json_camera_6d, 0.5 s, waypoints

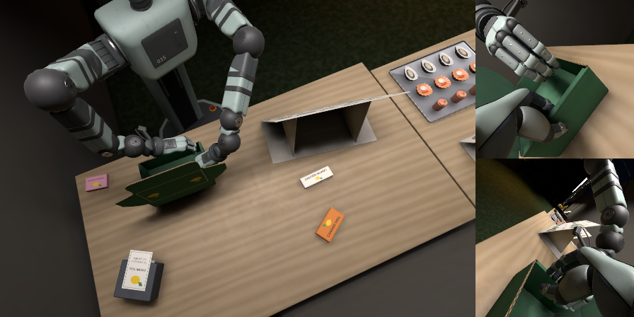R -180 -35 933, 32 27 91, 91 -35 -22, 16, tips 13 25 104, 18 53 106, 3 54 105, -10 54 102. L -114 26 960, 5 36 93, 97 -26 5, 4, tips 13 -29 105, 18 -46 106, 3 -45 105, -10 -45 102. Base. Camera 1732, -6 -36 -93
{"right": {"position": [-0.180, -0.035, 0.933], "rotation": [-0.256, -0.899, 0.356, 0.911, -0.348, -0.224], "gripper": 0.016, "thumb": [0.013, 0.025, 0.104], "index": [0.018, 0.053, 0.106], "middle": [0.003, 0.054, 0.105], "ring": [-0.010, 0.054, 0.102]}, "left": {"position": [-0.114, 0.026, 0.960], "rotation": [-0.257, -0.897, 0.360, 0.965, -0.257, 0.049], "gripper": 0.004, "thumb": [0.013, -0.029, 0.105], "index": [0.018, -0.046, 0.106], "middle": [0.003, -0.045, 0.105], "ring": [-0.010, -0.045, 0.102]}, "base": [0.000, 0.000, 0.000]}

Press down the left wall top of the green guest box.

{"right": {"position": [-0.158, -0.041, 0.944], "rotation": [-0.256, -0.899, 0.356, 0.910, -0.349, -0.225], "gripper": 0.016, "thumb": [0.013, 0.024, 0.105], "index": [0.017, 0.053, 0.106], "middle": [0.003, 0.054, 0.105], "ring": [-0.010, 0.054, 0.102]}, "left": {"position": [-0.115, 0.026, 0.960], "rotation": [-0.257, -0.897, 0.359, 0.965, -0.257, 0.049], "gripper": 0.000, "thumb": [0.013, -0.047, 0.098], "index": [0.017, -0.036, 0.102], "middle": [0.004, -0.040, 0.102], "ring": [-0.011, -0.043, 0.101]}, "base": [0.000, 0.000, 0.000]}
